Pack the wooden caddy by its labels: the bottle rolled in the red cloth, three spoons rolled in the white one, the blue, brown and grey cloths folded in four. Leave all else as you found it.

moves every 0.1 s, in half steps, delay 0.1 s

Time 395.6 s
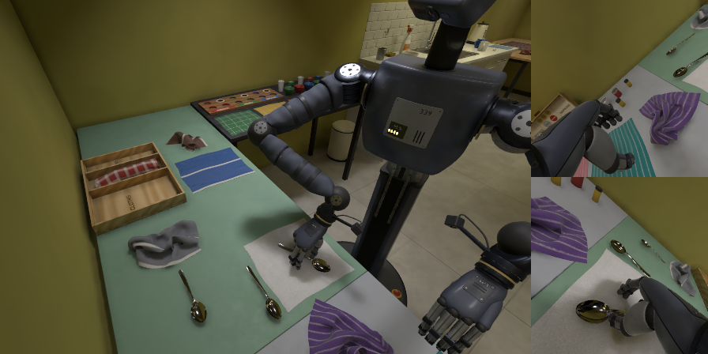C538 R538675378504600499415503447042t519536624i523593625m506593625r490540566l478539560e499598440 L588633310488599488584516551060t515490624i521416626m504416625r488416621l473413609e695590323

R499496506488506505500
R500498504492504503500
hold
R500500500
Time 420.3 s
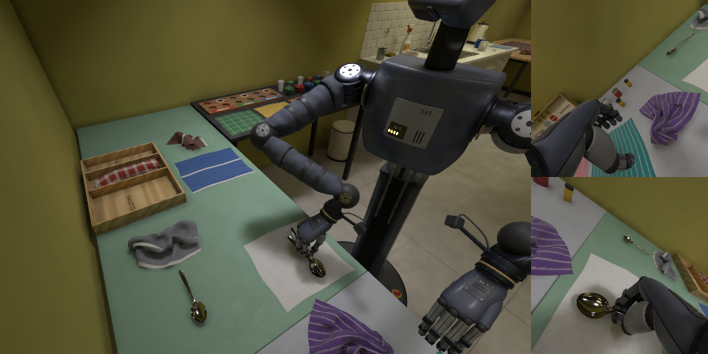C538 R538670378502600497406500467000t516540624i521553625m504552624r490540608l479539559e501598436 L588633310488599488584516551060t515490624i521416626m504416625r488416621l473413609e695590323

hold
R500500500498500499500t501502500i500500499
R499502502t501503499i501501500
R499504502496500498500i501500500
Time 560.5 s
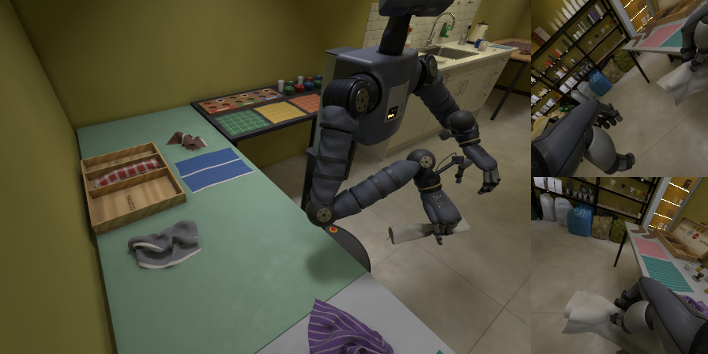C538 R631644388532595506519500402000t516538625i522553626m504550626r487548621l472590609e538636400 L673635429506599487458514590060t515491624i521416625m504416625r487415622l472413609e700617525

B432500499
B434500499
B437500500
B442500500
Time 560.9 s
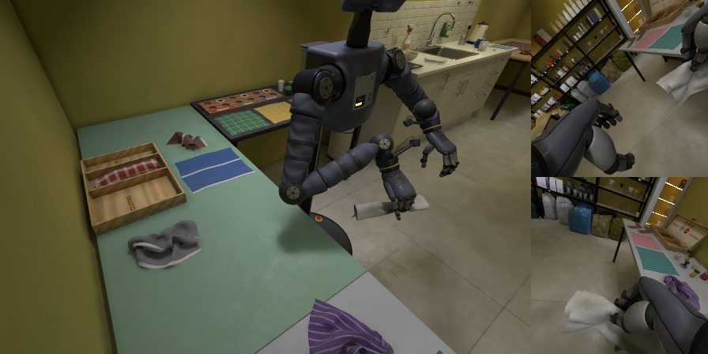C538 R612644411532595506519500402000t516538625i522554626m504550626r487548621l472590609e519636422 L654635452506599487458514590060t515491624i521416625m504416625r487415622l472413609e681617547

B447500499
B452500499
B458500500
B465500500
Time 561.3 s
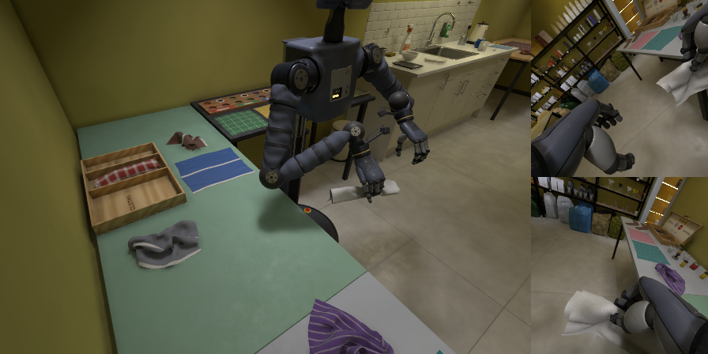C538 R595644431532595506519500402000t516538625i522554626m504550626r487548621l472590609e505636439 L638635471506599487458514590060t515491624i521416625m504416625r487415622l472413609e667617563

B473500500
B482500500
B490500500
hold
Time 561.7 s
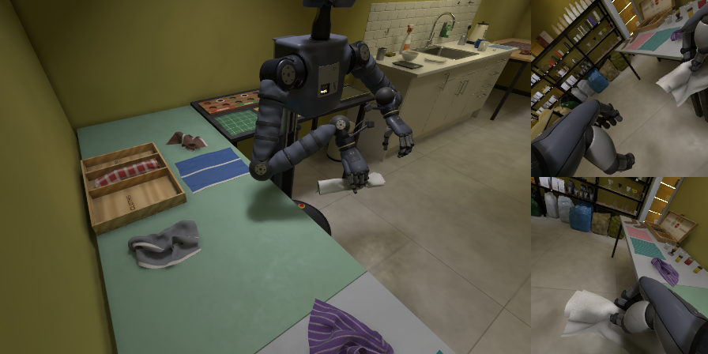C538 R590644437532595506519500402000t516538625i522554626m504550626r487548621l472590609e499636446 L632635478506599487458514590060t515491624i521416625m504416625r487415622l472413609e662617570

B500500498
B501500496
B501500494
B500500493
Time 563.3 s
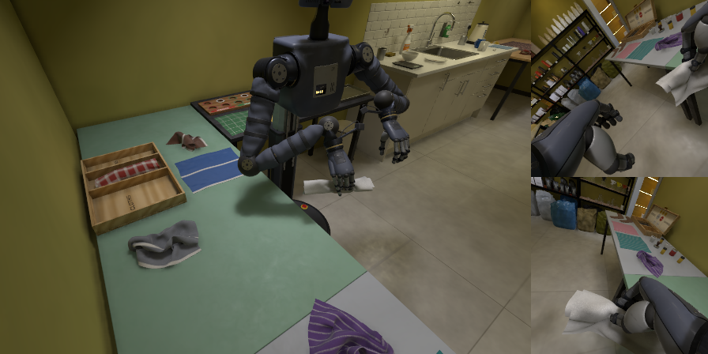C538 R576644432532595502505500400000t516538625i523554626m504550626r487548621l472590609e487636453 L624635466504599487471514595060t515491624i521416625m504416625r487415622l472413609e666617553

B500500484
B500500485
B500500485
B500500486
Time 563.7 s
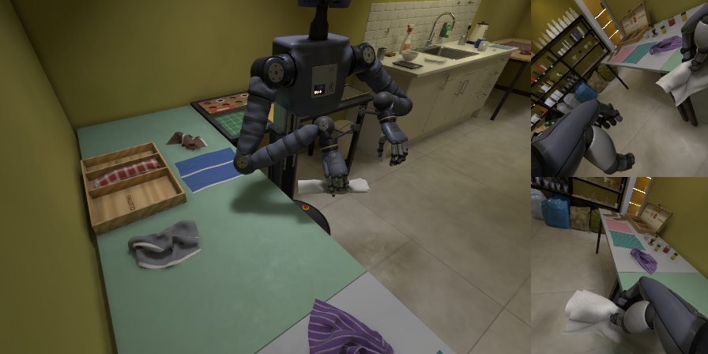C538 R571644430532595500500500400000t516538625i523554626m504550626r487548621l472590609e483636456 L620635462503599486476514596060t515491624i521416625m504416625r487415622l472413609e666617547

B500500488
B500500490
B500500491
B500500492
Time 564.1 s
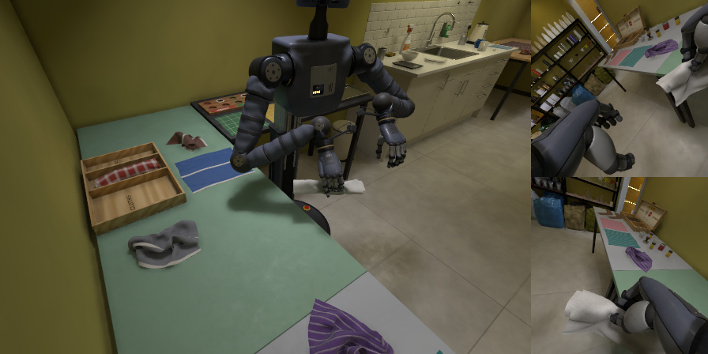C538 R567644429532595499497500400000t516538625i523554626m504550626r487548621l472590609e480636458 L617635460503599486479514597060t515491624i521416625m504416625r487415622l472413609e667617543

B500500494
B500500496
hold
B500500499
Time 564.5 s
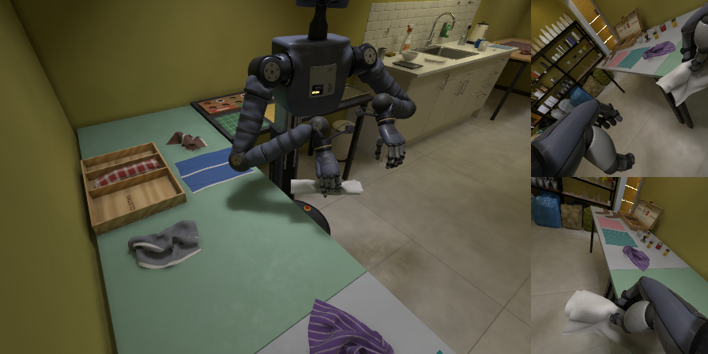C538 R566644429532595498495500400000t516538625i523554626m504550626r487548621l472590609e479636459 L616635459502599486481514597060t515491624i521416625m504416625r487415622l472413609e667617542

B500500498
B500500495
B500500493
B500500491
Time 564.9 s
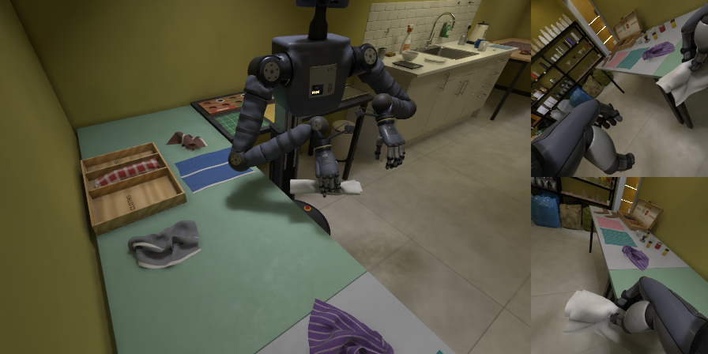C538 R564644429532595498494500400000t516538625i523553626m504550626r487548621l472590609e478636460 L615635458502599486482514597060t515491624i521416625m504416625r487415622l472413609e667617540

B500500489
B500500486
B500500485
B500500484
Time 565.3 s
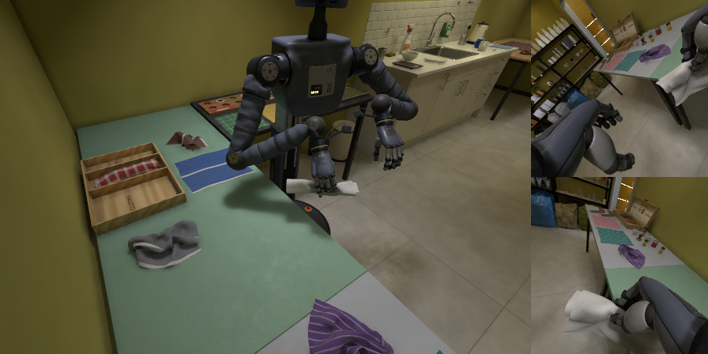C538 R560644428532595497490500401000t516538625i523553626m504550626r487548621l472590609e475636462 L612635455502599486486514598060t515491624i521416625m504416625r487415622l472413609e667617535

B500500484
B500500484
B500500484
B500500484
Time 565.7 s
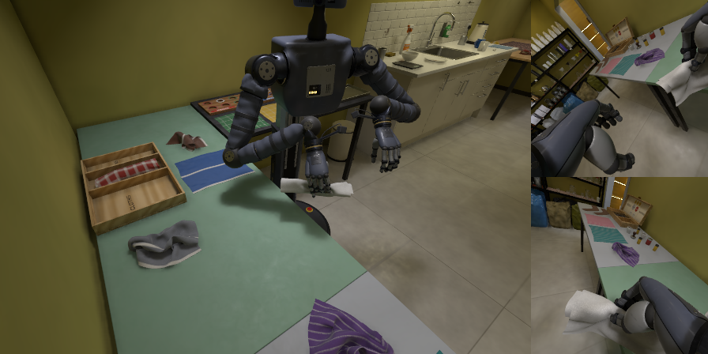C538 R555644428532595495486500401000t516538625i523553626m504550626r487548621l472590609e472636466 L609635452501599486490514599060t515491624i521416625m504416625r487415622l472413609e667617529

B500500484
B500500485
B500500487
B500500489
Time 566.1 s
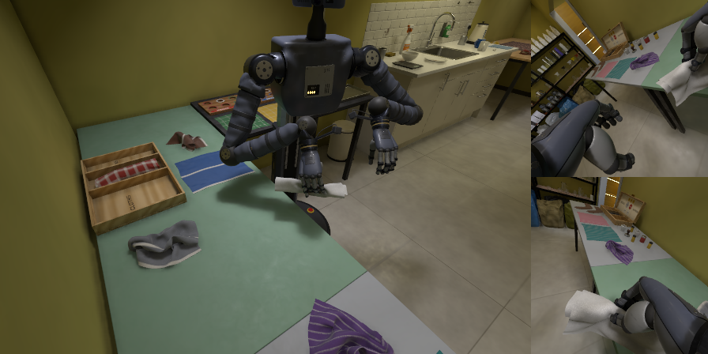C538 R550644427532595494481500402000t516538625i523553626m504550626r487548621l472590609e469636469 L604635449500599486495514599060t515491624i521416625m504416625r487415622l472413609e666617524

B500500491
B500500494
B500500496
hold
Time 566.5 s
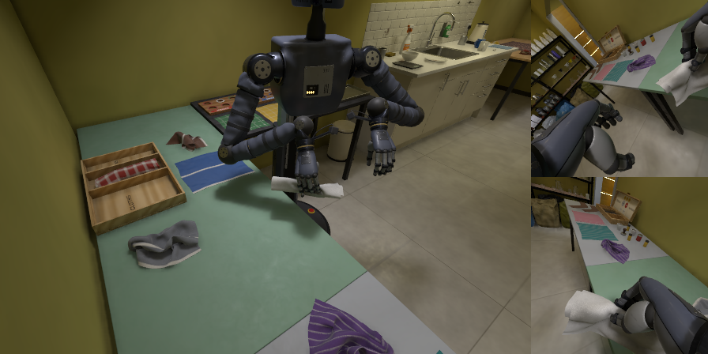C538 R548644427531595493479500402000t516538625i523553626m504550626r487548621l472590609e467636471 L602635448500599486497514599060t515491624i521416625m504416625r487415622l472413609e666617521

B500500498
B500500497
B500500495
B500500493
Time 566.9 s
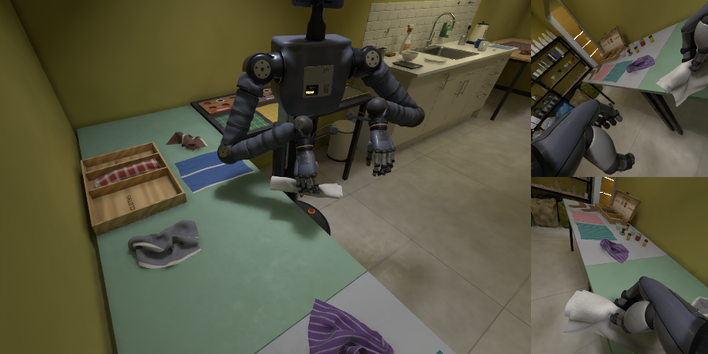C538 R547644427531595493478500402000t516538625i523553626m504550626r487548621l472590609e467636472 L602635447500599486498514599060t515491624i521416625m504416625r487415622l472413609e666617520

B500500490
B500500488
B500500487
B500500486
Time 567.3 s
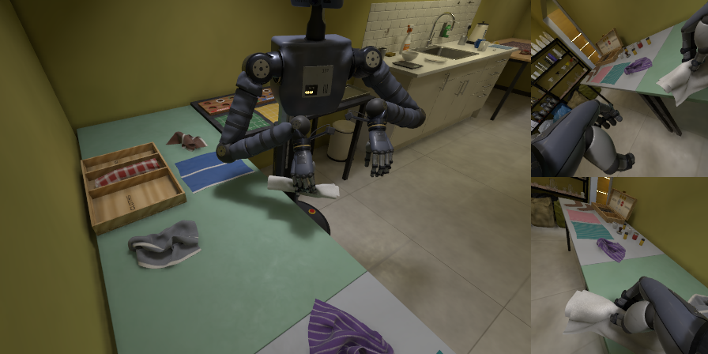C538 R543644427531595492475500403000t516538625i523553626m504550626r487548621l472590609e465636474 L599635445499599486501514599060t515491624i521416625m504416625r487415622l472413609e665617516

B500500484
B500500483
B500500483
B500500484
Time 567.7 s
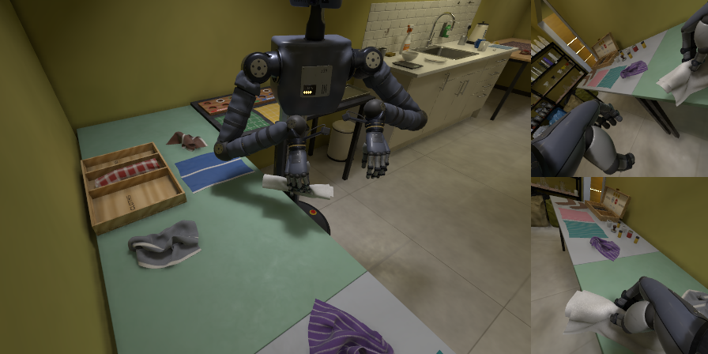C538 R538644427531595490470500405000t516538625i523553626m504550626r487548621l472590609e462636478 L594635443499599486506514599060t515491624i521416625m504416625r487415622l472413609e664617510

B500500484
B500500485
B500500486
B500500487
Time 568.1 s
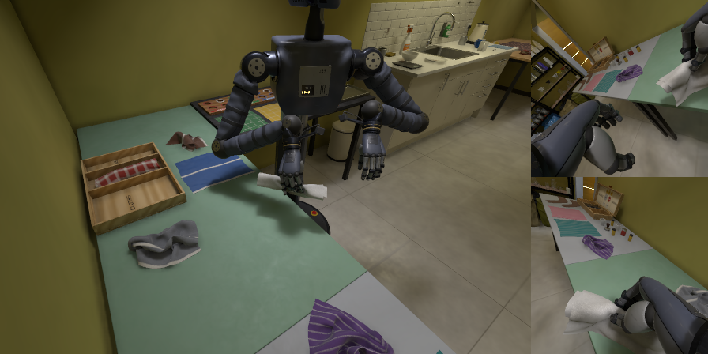C538 R533644428530595489465500406000t516538625i523553626m504550626r487548621l472590609e459636482 L590635441498599486511514598060t515491624i521416625m504416625r487415622l472413609e663617504

B500500488
B500500491
B500500493
B500500495
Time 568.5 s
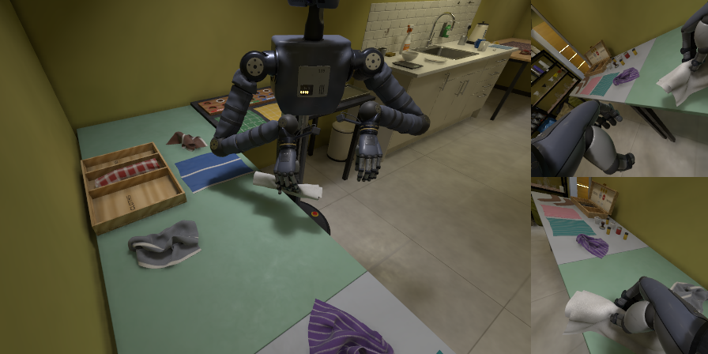C538 R529644428530595488462500407000t516538625i523553626m504550626r487548621l472590609e457636485 L587635439498599486514514598060t515491624i521416625m504416625r487415622l472413609e662617501

hold
B500500499
B500500498
B500500495
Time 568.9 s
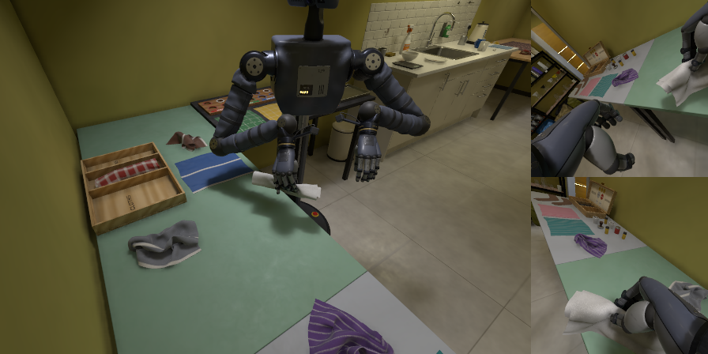C538 R528644428530595488462500408000t516538625i523553626m504550626r487548621l472590609e457636486 L586635439498599486515514598060t515491624i521416625m504416625r487415622l472413609e662617500

B500500493
B500500490
B500500488
B500500487
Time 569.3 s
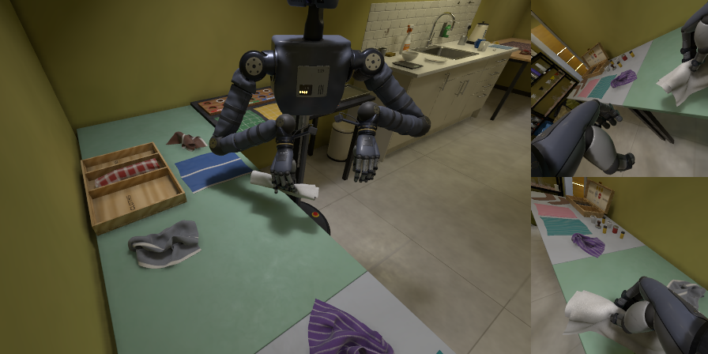C538 R526644429529595487459500409000t516538625i523553626m504550626r487548621l472590609e456636488 L584635438497599486517514598060t515491624i521416625m504416625r487415622l472413609e660617496

B500500486
B500500484
B500500484
B500500484
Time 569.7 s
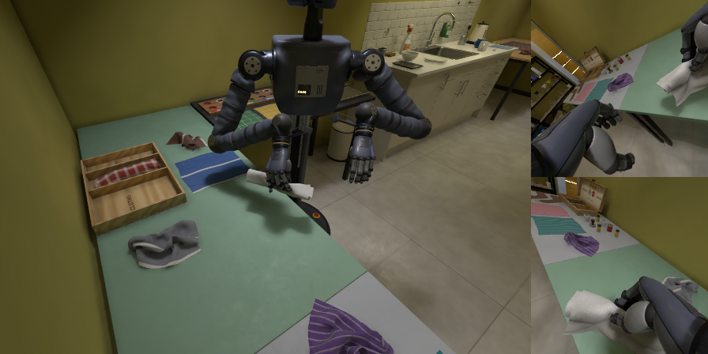C538 R521644430529595486455500411000t516538625i523553626m504550626r487548621l472590609e454636492 L579635436497599486522514597060t515491624i521416625m504416625r487415622l472413609e659617491

B500500483
B500500483
B500500485
B500500486
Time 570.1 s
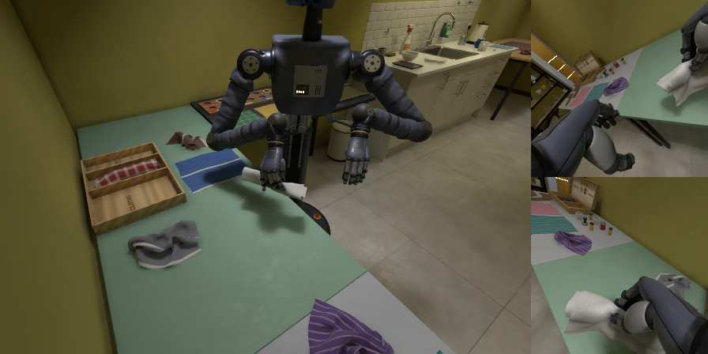C538 R516644431528595484451500413000t516538625i523553626m504550626r487548621l472590609e452636497 L574635434496599487526514595060t515491624i521416625m504416625r487415622l472413609e656617485

B500500487
B500500488
B500500491
B500500493
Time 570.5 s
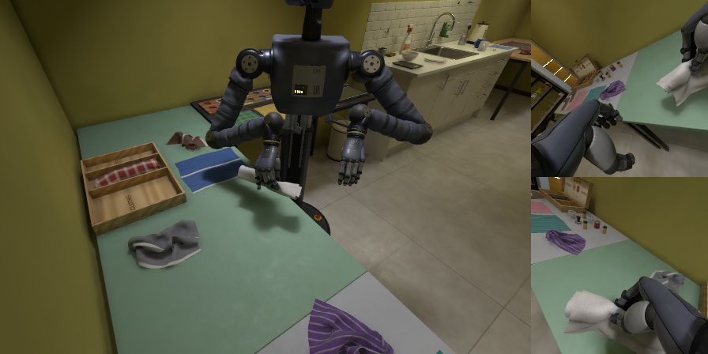C538 R512644432527595483447500415000t516538625i523553626m504550626r487548621l472590609e450636500 L570635433495599487530514594060t515491624i521416625m504416625r487415622l472413609e654617481

B500500495
hold
B500500499
B500500498
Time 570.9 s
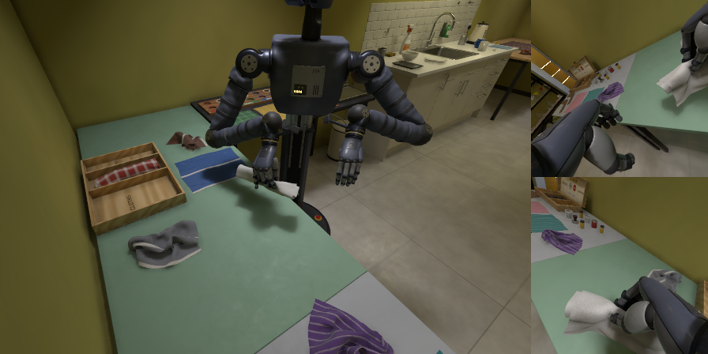C538 R510644433527595483446500416000t516538625i523553626m504550626r487548621l472590609e450636501 L569635433495599487531514594060t515491624i521416625m504416625r487415622l472413609e654617480

B500500495
B500500493
B500500491
B500500489
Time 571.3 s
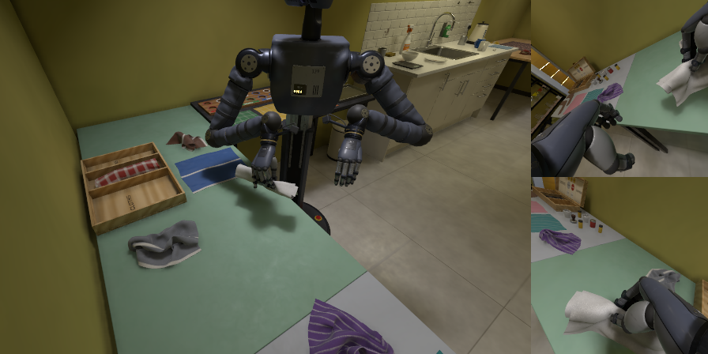C538 R509644433527595482445500416000t516538625i523553626m504550626r487548621l472590609e449636503 L567635433495599487533514593060t515491624i521416625m504416625r487415622l472413609e653617478

B500500487
B500500485
B500500484
B500500484
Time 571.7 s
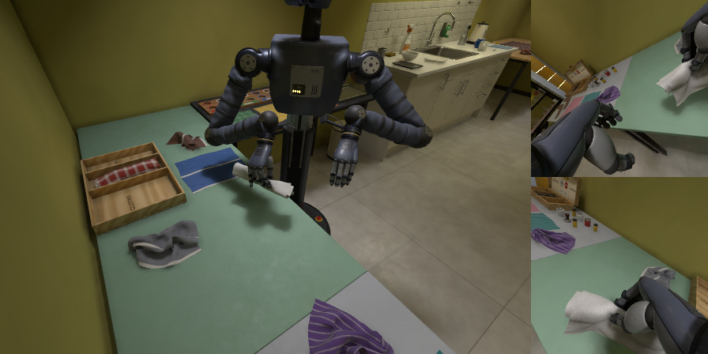C538 R504644435526595481441500419000t516538625i523553626m504550626r487548621l472590609e448636507 L562635432494599487537514592060t515491624i521416625m504416625r487415622l472413609e650617473

B500500484
B500500483
B500500483
B500500484
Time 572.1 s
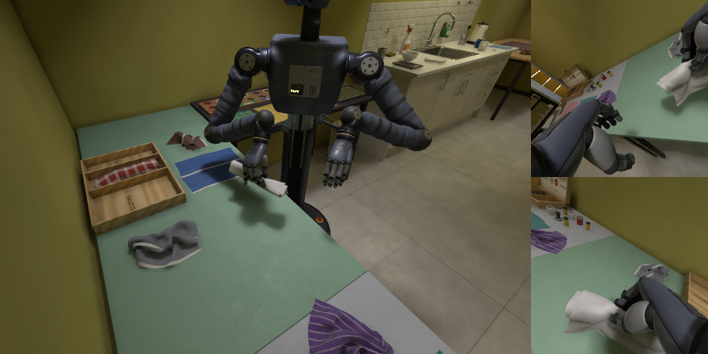C538 R499644437525595480437500422000t516538625i523553626m504550626r487548621l472590609e447636512 L557635431494599488542514590060t515491624i521416625m504416625r487415622l472413609e647617468

B500500486
B500500487
B500500489
B500500490
